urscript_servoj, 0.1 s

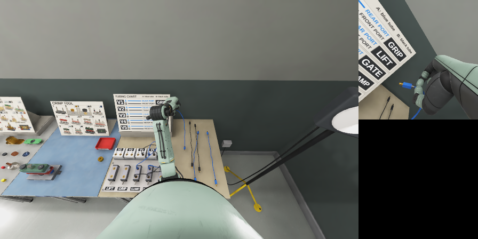R joints -13 20 117 -29 -84 0, 690 26 326, 29 -36 -89, 95 -4 32, 0, tips 22 48 129, 25 64 130, 8 54 76, -13 52 68. Torso joints 705. Base. Head 0 49. Camera 108 0 903, 66 0 -75, 0 -100 0
servoj([-0.2196, 0.3512, 2.0480, -0.4979, -1.4672, -0.0036])
rq_move(255)
set_thumb([0.022, 0.048, 0.129])
set_index([0.025, 0.064, 0.130])
set_middle([0.008, 0.054, 0.076])
set_ring([-0.013, 0.052, 0.068])
set_torso([0.705])
set_base([0.000, 0.000, 0.0000])
set_head([0.0014, 0.8513])

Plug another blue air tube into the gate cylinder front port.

servoj([-0.2350, 0.3456, 2.1347, -0.4795, -1.5040, -0.1756])
set_thumb([0.025, 0.068, 0.116])
set_index([0.029, 0.045, 0.117])
set_base([0.000, 0.000, -0.0003])
